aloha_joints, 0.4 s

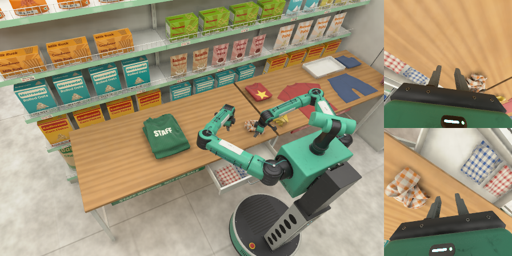R joints 88 27 -103 114 77 -73 45, 495 -34 919, 10 9 -99, -70 71 -1, 36. L joints 88 34 -101 91 95 -69 -85, 624 123 922, -2 -19 -98, 64 -76 13, 34. Torso joints 664. Base. Camera -305 938 2359, 56 -30 -77, -42 -90 4
[1.528, 0.592, -1.755, 1.587, 1.659, -1.213, -1.484, 0.31, 1.538, 0.466, -1.801, 1.984, 1.336, -1.270, 0.783, 0.33, 0.664, 0.000, 0.000, 0.000]

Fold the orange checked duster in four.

[1.515, 0.649, -1.730, 1.591, 1.741, -1.171, -1.287, 0.31, 1.562, 0.526, -1.805, 1.964, 1.376, -1.239, 0.442, 0.33, 0.665, 0.000, 0.000, 0.000]
